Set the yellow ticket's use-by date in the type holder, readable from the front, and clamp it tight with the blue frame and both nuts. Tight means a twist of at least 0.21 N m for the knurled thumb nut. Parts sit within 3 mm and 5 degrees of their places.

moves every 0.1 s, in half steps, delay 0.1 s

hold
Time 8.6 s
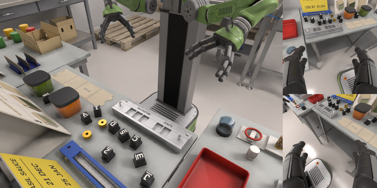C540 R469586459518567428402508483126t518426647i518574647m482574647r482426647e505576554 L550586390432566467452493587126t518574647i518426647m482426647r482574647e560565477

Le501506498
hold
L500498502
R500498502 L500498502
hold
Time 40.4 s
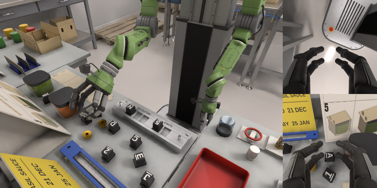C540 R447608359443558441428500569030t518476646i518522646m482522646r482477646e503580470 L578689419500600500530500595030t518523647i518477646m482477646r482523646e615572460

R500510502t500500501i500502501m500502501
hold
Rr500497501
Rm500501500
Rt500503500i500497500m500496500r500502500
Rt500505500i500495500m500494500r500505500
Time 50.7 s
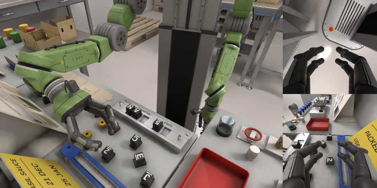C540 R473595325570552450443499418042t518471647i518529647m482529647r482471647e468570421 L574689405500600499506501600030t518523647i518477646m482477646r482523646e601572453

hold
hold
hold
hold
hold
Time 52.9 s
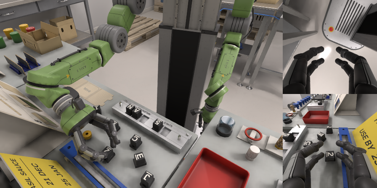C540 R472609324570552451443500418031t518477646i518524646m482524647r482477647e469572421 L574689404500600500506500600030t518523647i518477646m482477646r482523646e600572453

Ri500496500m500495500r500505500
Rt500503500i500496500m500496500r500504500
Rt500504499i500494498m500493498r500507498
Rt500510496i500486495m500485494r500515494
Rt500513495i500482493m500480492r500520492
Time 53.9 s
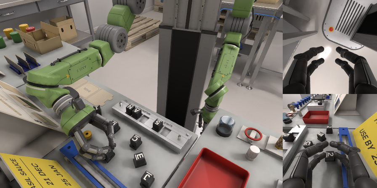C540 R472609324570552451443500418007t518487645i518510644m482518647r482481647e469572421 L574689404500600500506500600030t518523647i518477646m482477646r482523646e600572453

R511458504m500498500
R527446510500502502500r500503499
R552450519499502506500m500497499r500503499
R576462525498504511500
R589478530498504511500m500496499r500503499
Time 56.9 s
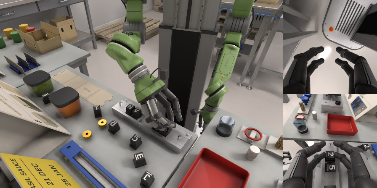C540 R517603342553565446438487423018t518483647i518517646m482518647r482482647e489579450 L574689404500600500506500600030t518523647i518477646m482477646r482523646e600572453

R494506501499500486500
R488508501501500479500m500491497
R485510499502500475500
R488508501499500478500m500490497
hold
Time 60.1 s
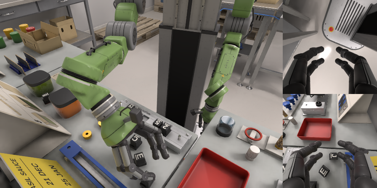C540 R501601307559569459443501418042t518471647i518529646m482529647r482471647e480565408 L574689404500600500506500600030t518523647i518477646m482477646r482523646e600572453

hold
hold
hold
R500514502t500503500i500497500m500497500r500503500
R500528502t500503499m500496499r500504499
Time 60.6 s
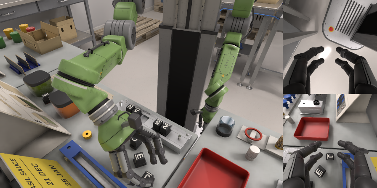C540 R500601305558571460443500418041t518471647i518529646m482529647r482471647e479563405 L574689404500600500506500600030t518523647i518477646m482477646r482523646e600572453

R500534502t500511497i500485496m500485496r500515496
R499530502t500503500i500497500m500497500r500503500
R499524502t500507499i500490498m500490498r500510498
R500516502t500497502i500504502m500505502r500496502
hold
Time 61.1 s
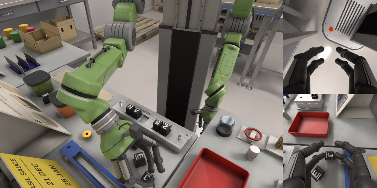C540 R500609305558571460443500418024t518479646i518519645m482519645r482480645e479565406 L574689404500600500506500600030t518523647i518477646m482477646r482523646e600572453

R500502502m500506502r500495502
Rm500503501r500497501
hold
Ri500501500
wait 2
R499496502
hold
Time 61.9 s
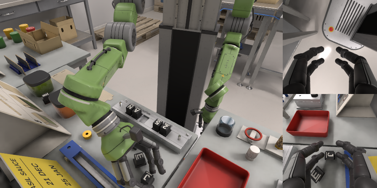C540 R500610305558571460443500418032t518476647i518524647m482524647r482476647e479565406 L574689404500600500506500600030t518523647i518477646m482477646r482523646e600572453

hold
hold
Rt500506500i500495500m500495500r500505500
hold
Rt500506500i500495500m500495500r500506500
Rt500502499i500497499m500497499r500503499
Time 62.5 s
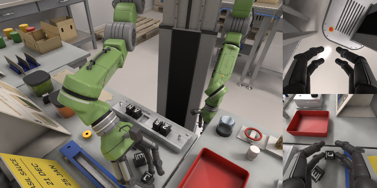C540 R500610305558571460443500418023t518481647i518520647m482520647r482479647e479565406 L574689404500600500506500600030t518523647i518477646m482477646r482523646e600572453

Rt500507498i500490497m500490497r500510497
Rt500501500i500498500m500497500r500502500
Rr500502500
Rt500497501
R501488504r500503500
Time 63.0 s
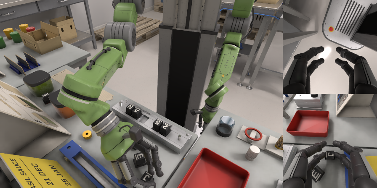C540 R500610305558571460443500418016t518484646i518516646m482519647r482481647e479565406 L574689404500600500506500600030t518523647i518477646m482477646r482523646e600572453

R501472504m500497499e500502502
R499456515500502502500r500504499e503506514
R498446535501502504500e505512530
R496448563499502506500m500496499
R493464586498504511500r500504499
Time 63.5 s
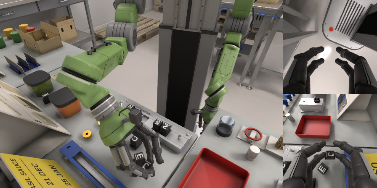C540 R499599312555572458442498419018t518483647i518517646m482519647r482482647e480568412 L574689404500600500506500600030t518523647i518477646m482477646r482523646e600573453

R493480600500504510500
R493492602500504510500m500495499r500505499
R494498596500504510500r500505498
R494500588500502510500
R494500578502502510500m500495498
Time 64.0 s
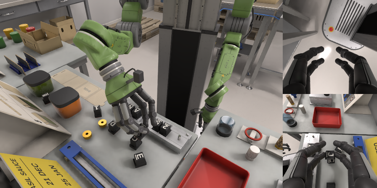C540 R497596335546576455438491422018t518483647i518517646m482519647r482482647e484573431 L574689404500600500506500600030t518523647i518477646m482477646r482523646e600573453

R495502565502502508500m500494498r500505498
R496502552501502506500
R497502542m500494498r500506498
R498500527501500504500
R499500513500500502500
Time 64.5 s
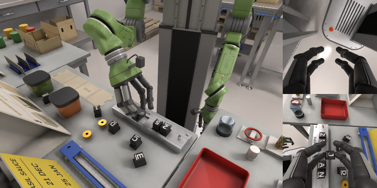C540 R496596349541579454437488423018t518483647i518517646m482518647r482482647e487575446 L574689404500600500506500600030t518523647i518477646m482477646r482523646e600573453

hold
Rm500493498
Rr500507498
hold
Rm500493497
R500500500
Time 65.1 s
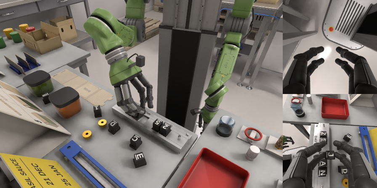C540 R496597350541579455438488423018t518483647i518517646m482518647r482482647e488575448 L574689404500600500506500600030t518523647i518477646m482477646r482523646e600573453

hold
Rr500508498
Rm500493498
hold
R500500502m500492498e501492504 Le496492493
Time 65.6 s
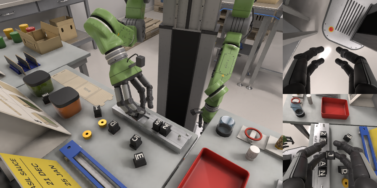C540 R496597350541579455438488423018t518483647i518517646m482518646r482482647e488575448 L574689404500600500506500600030t518523647i518477646m482477646r482523646e600573453

R508506508
R516512515500500502500r500508497
R519518520502498501500r500509497
R519516518502498501500
R513518511
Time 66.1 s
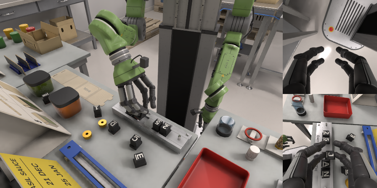C540 R499599353540580456438488422018t518483647i518517646m482518647r482482647e489575452 L574689404500600500506500600030t518523647i518477646m482477646r482523646e600572452

R506518507m500491497
R501516504
R500512502r500509497
R502508500
R502506500
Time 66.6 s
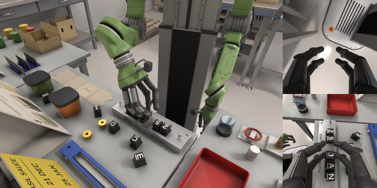C540 R500604354540580456438488422018t518483647i518517646m482518647r482482647e489576454 L574689404500600500506500600030t518523647i518477646m482477646r482523646e600572452

R504506501m500490497
R504506501r500510497
R498506500500500492500
R492508502500500482500
R486510501500500475500
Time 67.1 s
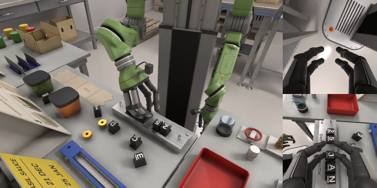C540 R501605354542580456438489422018t518483647i518517646m482518647r482483647e489576454 L574689404500600500506500600030t518523647i518477646m482477646r482523646e600572452

R485508499500500475500
R492504500500500484500m500489497
hold
R500500500
Rm500489496
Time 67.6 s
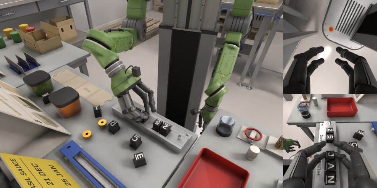C540 R499606354554572456437500422018t518483647i518517646m482518647r482482647e489577453 L574689404500600500506500600030t518523647i518477646m482477646r482523646e600572452

Rt500497500i500503500m500492496r500507496
Rt500492500i500508500m500498497r500501497
Rm500499497r500500497
Rm500501498r500499498
Rm500502499r500498499
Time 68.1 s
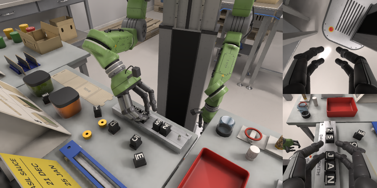C540 R499606354554572456437500422031t518476647i518523646m482518645r482481645e489577453 L574689404500600500506500600030t518523647i518477646m482477646r482523646e600572452

Rm500503500r500498500
Rm500504501r500497501
Rm500505502r500496502
hold
hold
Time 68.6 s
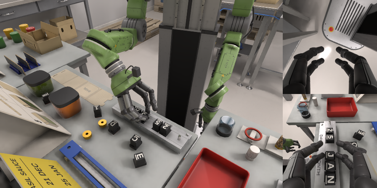C540 R499606354554572456437500422033t518475647i518525646m482523646r482477646e489577453 L574689404500600500506500600030t518523647i518477646m482477646r482523646e600572452

R498482500t500494500i500506500m500507501r500493501
R495466497t500489500i500511500m500512500r500488500
R485464479506500507500r500489500
R470476460514500515500i500507500m500507500
R458490442520502522500
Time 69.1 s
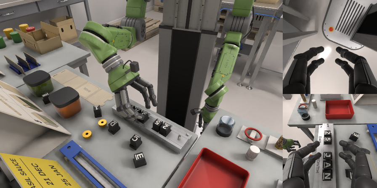C540 R495600350550577460437500422054t518465647i518534646m482535646r482465646e486574445 L574689404500600500506500600030t518523647i518477646m482477646r482523646e600572452

R449500430523502527500
R445504425523500529500
R443504425524500531500
R444506427524502531500
R446506428521502530500
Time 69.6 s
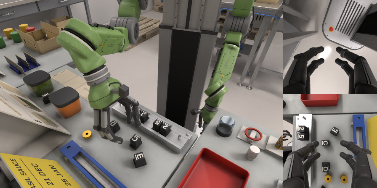C540 R482602333530592476437501422055t518464647i518536646m482536647r482464646e481566422 L574689404500600500506500600030t518523647i518477646m482477646r482523646e600572452

R449508430521500530500
R449506434521500528500
R458504442516502525500e495452417 Le500498500
R464504451513502522500e496458431 Le500496500
R471504466510500516500e498458449
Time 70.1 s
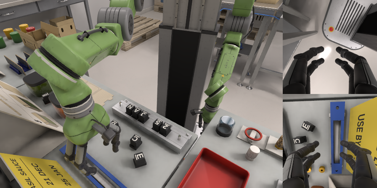C540 R467604314506600497436501423055t518464647i518536646m482536647r482464646e478549392 L574689404500600500506500600030t518523647i518477646m482477646r482523646e600571452

R479502474507500513500e499464459 Le498496499
R489502486e501482479
hold
hold
hold
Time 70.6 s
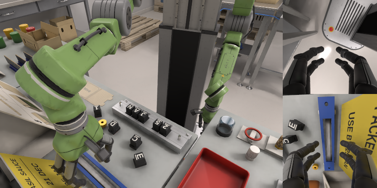C540 R465605311500600500436501423055t518464647i518536646m482536647r482464646e478543386 L574689404500600500506500600030t518523647i518477646m482477646r482523646e600571451

hold
R503514505t500502500i500498500m500498500r500502500e500498500 Le503506505
R507530511t500504499i500495499m500494499r500505499
R504536509t500502500i500499500m500498500r500502500
R501532504499500502500
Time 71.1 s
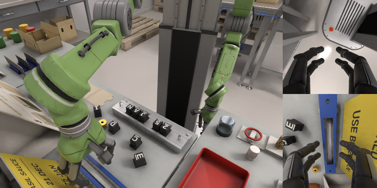C540 R465609312500600500436501423050t518467646i518533646m482533646r482467646e478544387 L574689404500600500506500600030t518523647i518477646m482477646r482523646e600572452

R500528502
R501522504
R500510502
hold
hold
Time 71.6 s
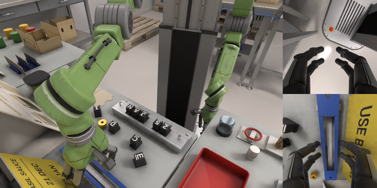C540 R465615312499600500436500423052t518466647i518534646m482533647r482466646e478546388 L574689404500600500506500600030t518523647i518477646m482477646r482523646e600572452

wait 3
R499498504
hold
hold
R500498502
hold
Rt500503500i500497500m500497500r500502500
Rt500505500i500495500m500495500r500505500
Rt500505500
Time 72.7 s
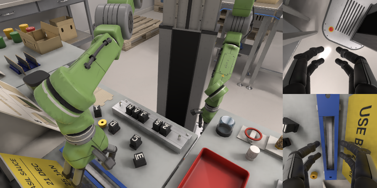C540 R465615312499600500436500423049t518468647i518533646m482532647r482467646e478547388 L574689404500600500506500600030t518523647i518477646m482477646r482523646e600572452

Rt500505500i500495500m500495500r500505500
Rt500501500i500499500m500499500r500501500
Rt500507498i500490498m500490498r500509498
Rt500514496i500481495m500480494r500519495
Rt500518494i500476492m500474491r500524492
Rt500516495i500478493m500477492r500522493
Rt500514496i500481494m500479494r500519494
R500494502t500513496i500482494m500481494r500518494
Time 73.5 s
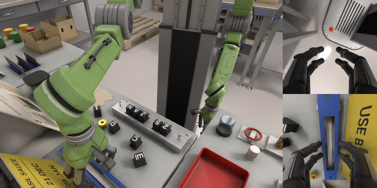C540 R465615312499600500436500423038t518473646i518527646m482527646r482473646e478547388 L574689404500600500506500600030t518523647i518477646m482477646r482523646e600572452

R500480502t500512497i500483495m500482495r500517495
R503464505i500484496m500483495r500516496
R515450521t500511497
R530444540499500502500i500485496r500515496
R544448557495500503500m500484496
